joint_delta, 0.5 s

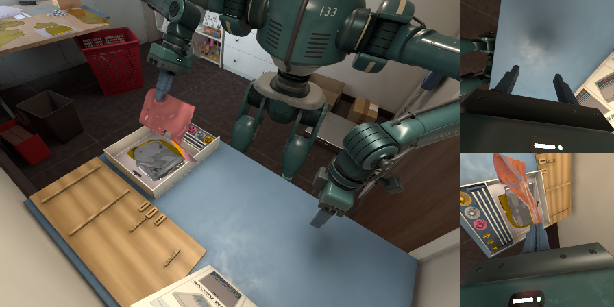R joints 107 69 -104 137 -116 80 -10, 420 -266 1009, 52 -9 -85, 84 -15 53, 2. L joints 104 44 -117 97 98 -73 -41, 482 227 921, 0 0 -100, 100 -1 0, 70. Torso joints 392. Base. Camera 820 120 1371, -63 -25 -74, -45 89 8

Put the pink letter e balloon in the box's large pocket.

R497579506467507469393503
